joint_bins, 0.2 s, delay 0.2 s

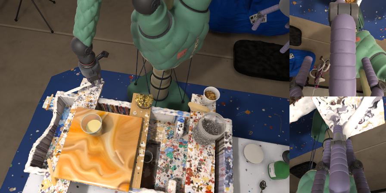R joints 80 -39 73 95 -5 31 -37, 88 -506 259, 1 -1 -100, -64 -77 0, 23. L joints -37 39 -14 78 -16 89 39, 492 -58 641, 0 0 -100, 0 -100 0, 102. Torso joints 354. Camera 618 -604 1075, -36 26 -89, 57 82 1

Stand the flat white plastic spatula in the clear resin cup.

128 128 128 128 128 128 128 0 128 128 128 128 128 128 128 255 128
